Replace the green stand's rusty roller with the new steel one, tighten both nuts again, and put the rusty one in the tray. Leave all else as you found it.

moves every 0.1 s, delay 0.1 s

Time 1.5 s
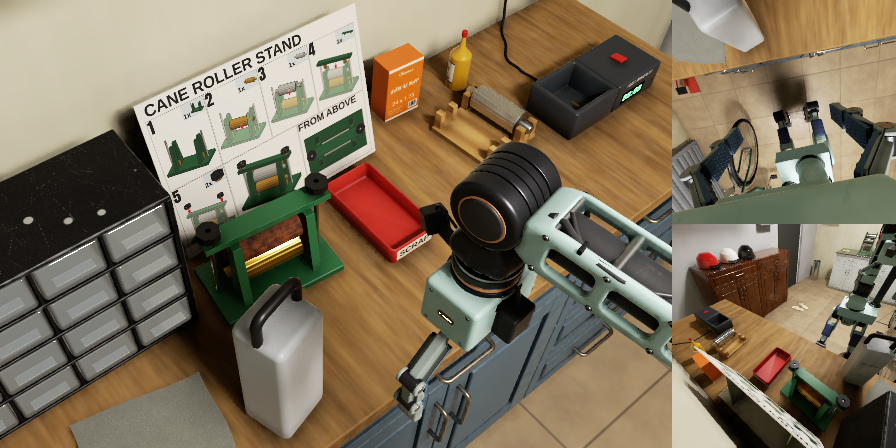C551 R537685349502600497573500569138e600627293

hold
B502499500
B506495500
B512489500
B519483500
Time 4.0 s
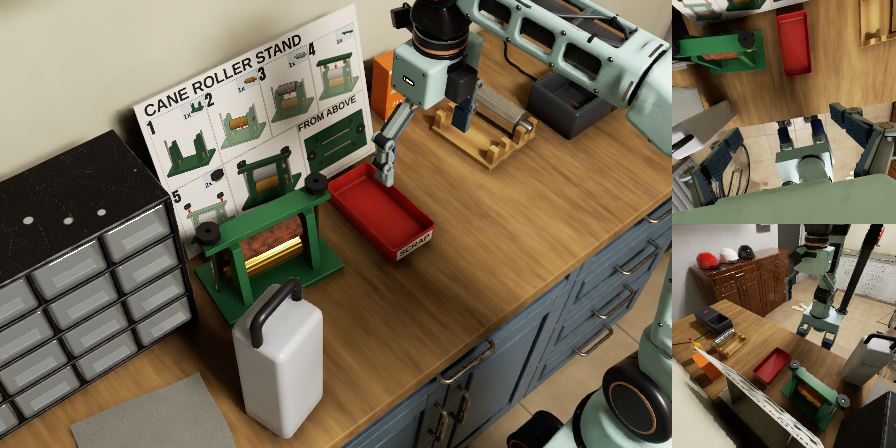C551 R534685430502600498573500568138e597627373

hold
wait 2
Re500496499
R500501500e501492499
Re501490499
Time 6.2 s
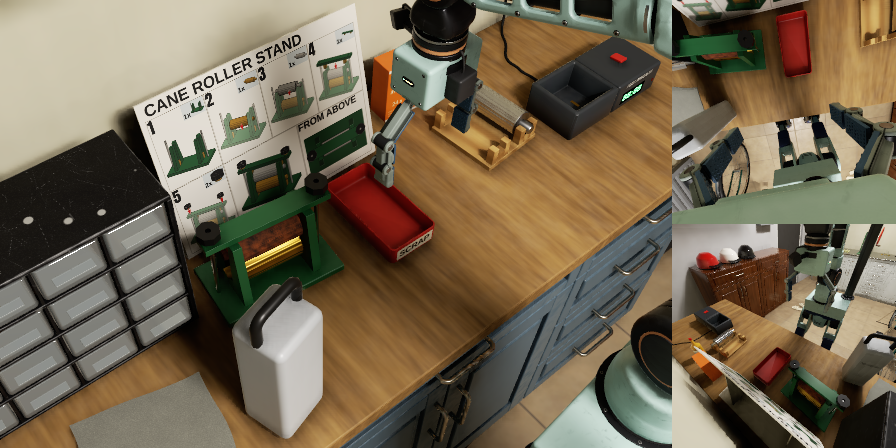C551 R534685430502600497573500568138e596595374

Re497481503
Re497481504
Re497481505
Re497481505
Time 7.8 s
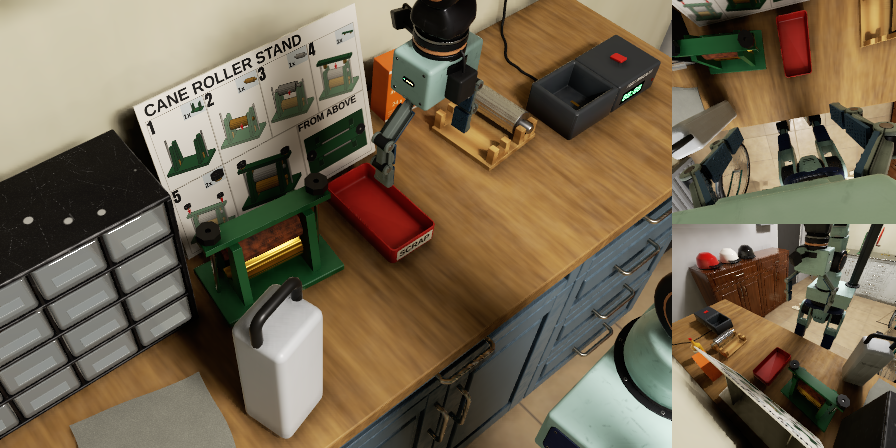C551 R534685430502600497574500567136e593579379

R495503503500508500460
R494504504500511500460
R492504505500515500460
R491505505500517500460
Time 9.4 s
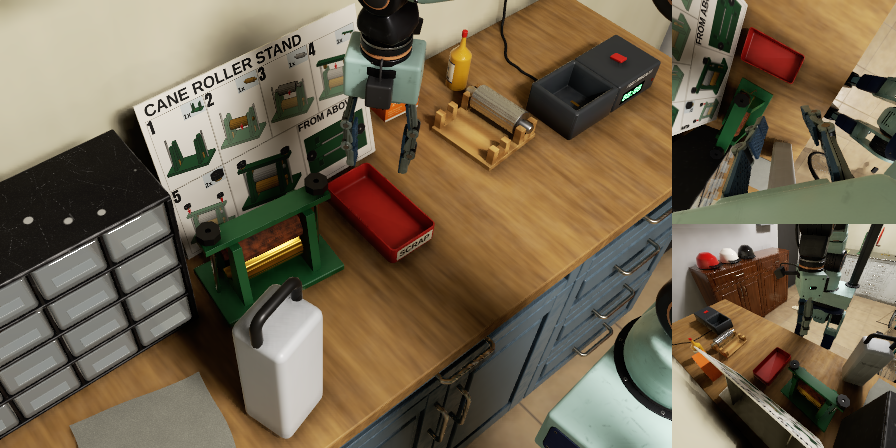C551 R516694438499600496596500474060e579585391

R490507506501519500500
R489506506501517500500
R491505505500515500500
R493504504500513500500
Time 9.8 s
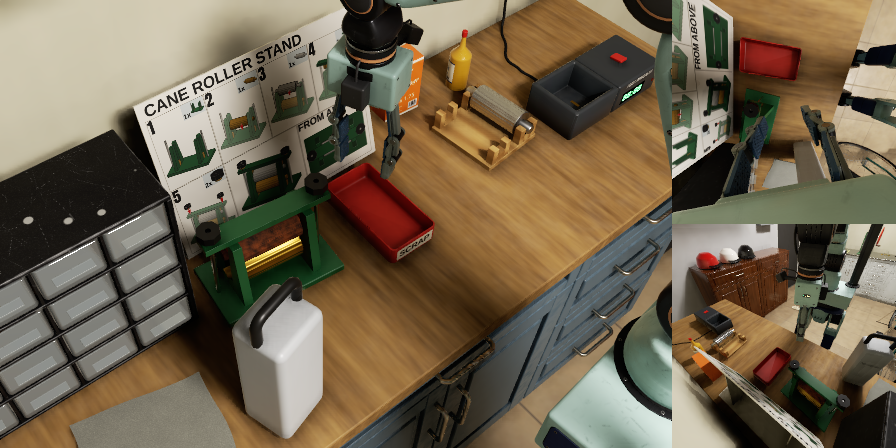C551 R511697441498600497586500449060e574588393

R495503503500510500500
R497502502500507501500
R499501501
R500500500500501500500
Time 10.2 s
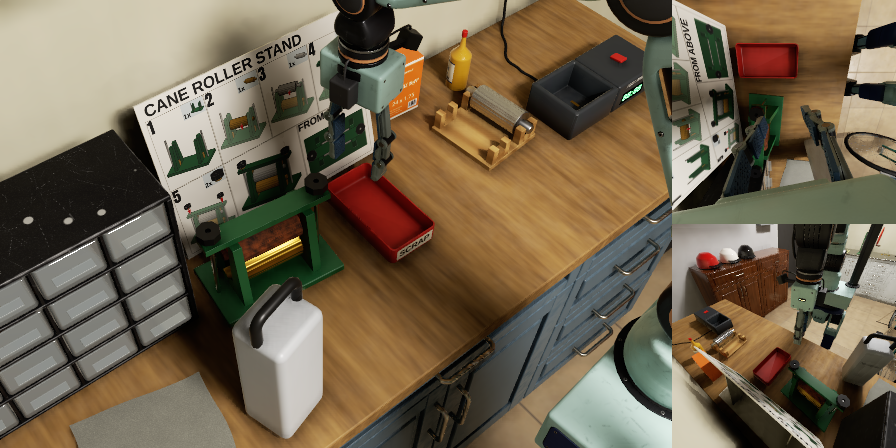C551 R510698442498600497580500440060e573589394

hold
hold
R498501501500502500500
R495502503500505500500
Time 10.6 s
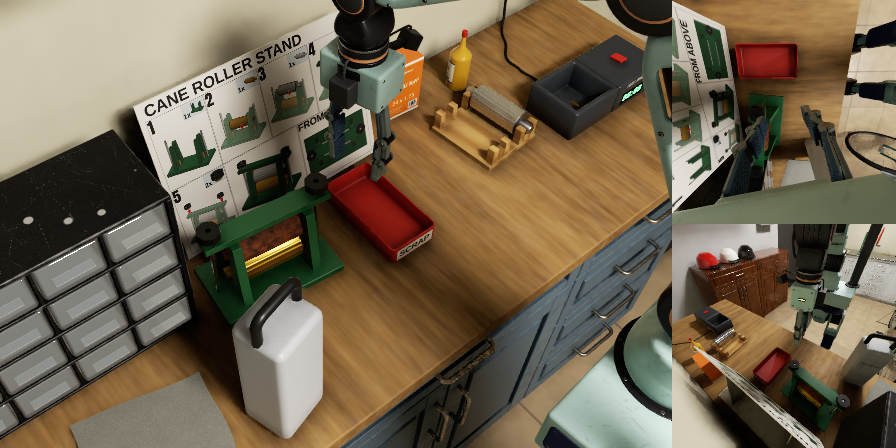C551 R509698442498600497579500439060e572589394

R492504504500508500500
R491505505500510500500
R489505506501513500500
R487506508501515500500
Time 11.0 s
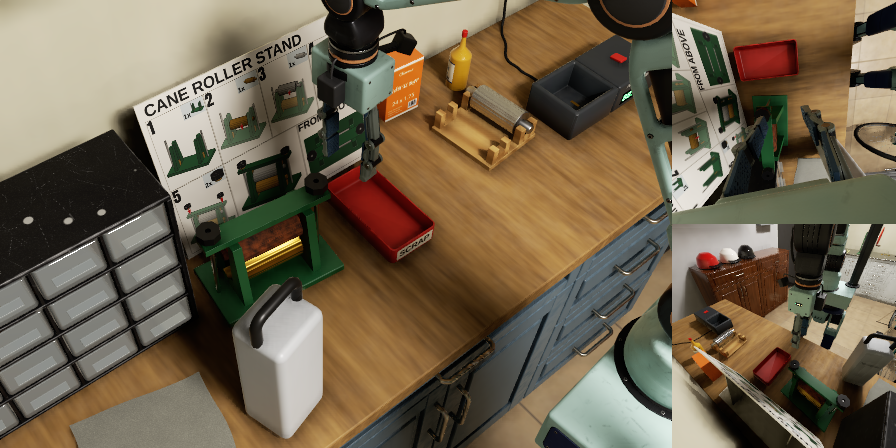C551 R505700444498600498569500428060e569591396

R485507508500516500500
R486508509500516500500
R486508509500516501500
R486508508500516501500
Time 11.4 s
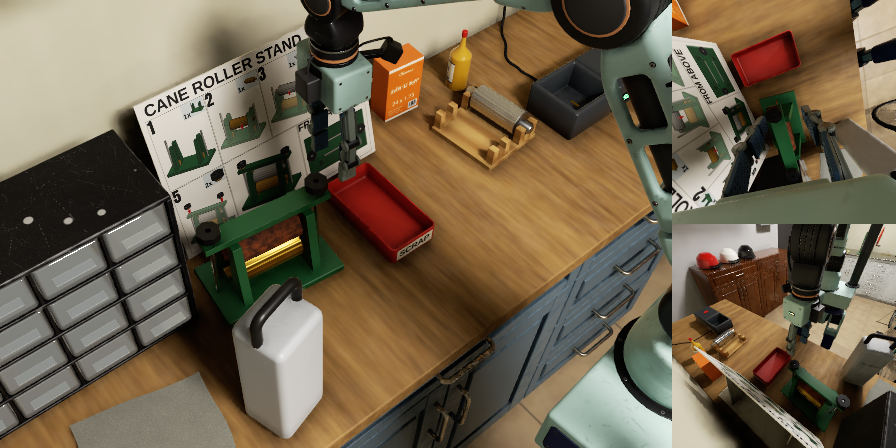C551 R498703448497600498550500413060e562596399

R488510508501516500500
R489512506501516500500
R493513503500514500500
R498512501500511501500
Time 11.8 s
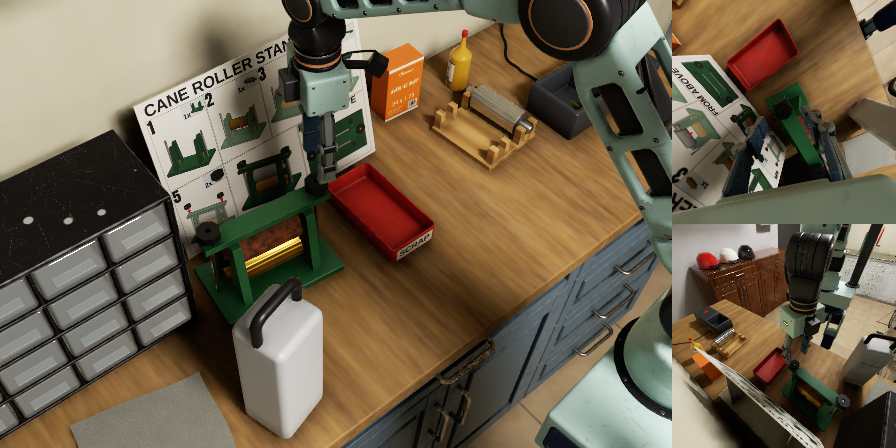C551 R494708451497600499528500404060e557601400

R500510501501508501500
R500506500501506500500
R500504499500504500500
hold
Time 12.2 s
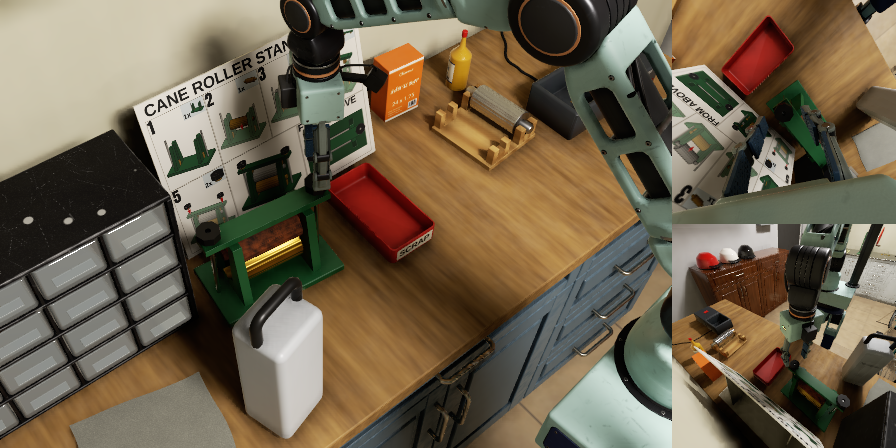C551 R493711452497600500519500402060e556601400

hold
hold
R500502500
R500505501
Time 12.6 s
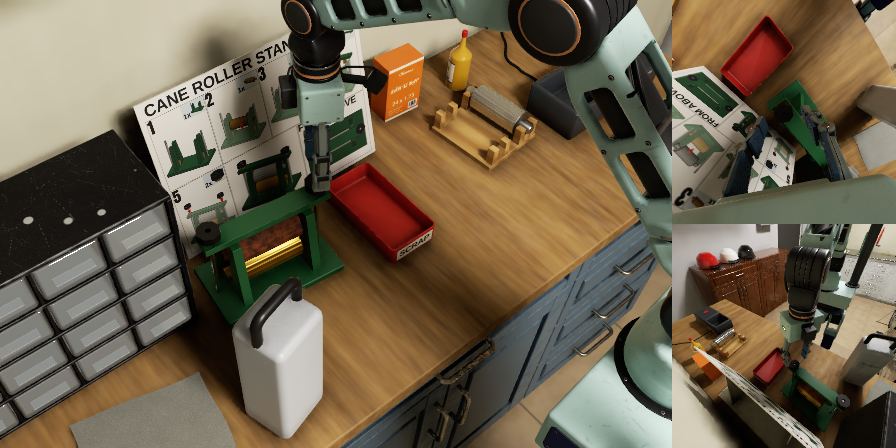C551 R494712452497600500518500402060e556601400

R500509501
R499511501
R499512500
R499511500500501500500
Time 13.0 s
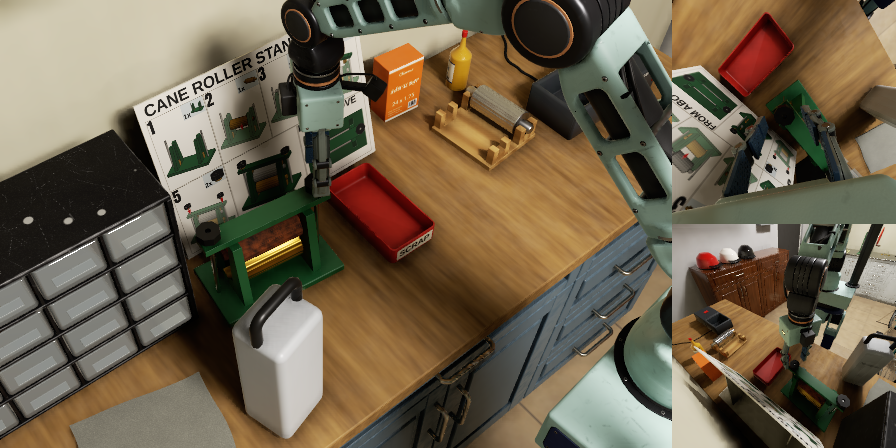C551 R494716452497600500518500402060e554603401

R500509500
R500507500
R501504500
hold
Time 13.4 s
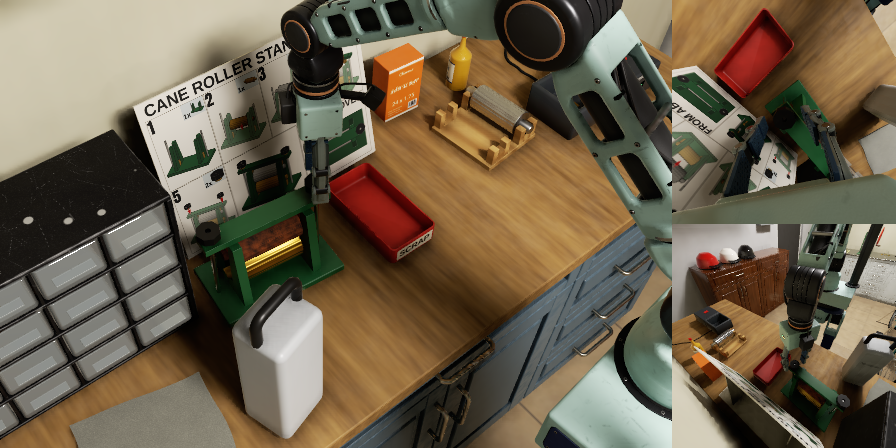C551 R494719452497600500517500402060e553604402

hold
hold
R500500500500500500460
R500500500500500500460
R500500500500500500460
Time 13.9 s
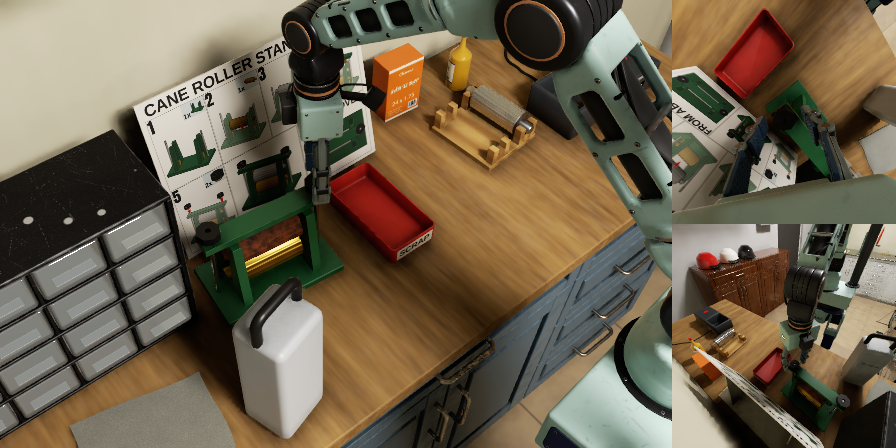C551 R494719452497600500517500402047e553604402

R500500500500500500460
R500500500500500500460
hold
hold
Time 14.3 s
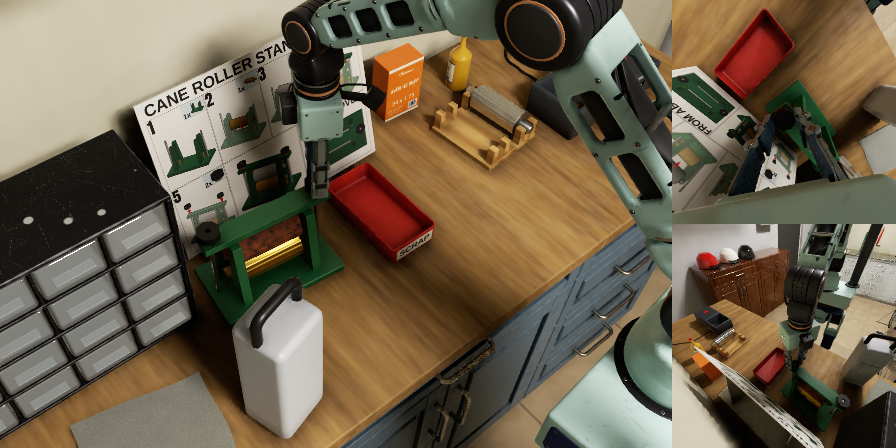C551 R494719452497600500517500402034e553604402

hold
hold
R499500500500493500500
R499500500500484500500
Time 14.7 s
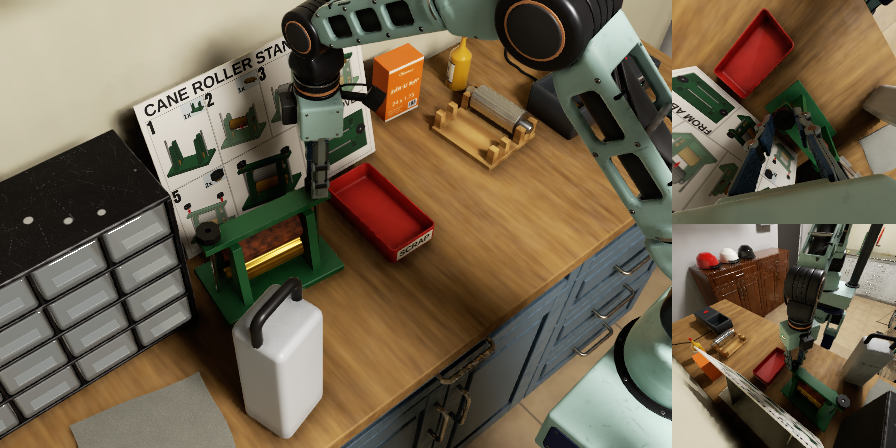C551 R494719452497600500521500402034e553604402

R499500500500475500500
R499500500500469500500e507500509
R499500500500466500500
R499500500500465500500
